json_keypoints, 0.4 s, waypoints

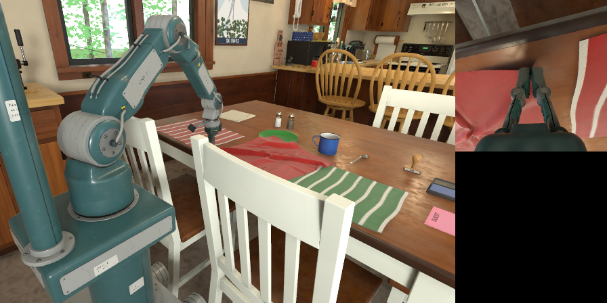R 148 -536 793, 0 0 -100, 96 -28 0, 2. Base. Camera -585 248 1232, 58 -71 -39, -77 -64 3
{"arm": {"points": [148.0, -536.9, 913.4, 137.6, -533.4, 793.4, 158.4, -539.4, 793.4]}, "base": [0.0, 0.0, 0.000]}

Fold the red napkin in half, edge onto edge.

{"arm": {"points": [161.6, -521.1, 932.8, 152.3, -520.3, 812.7, 171.6, -525.7, 812.9]}}
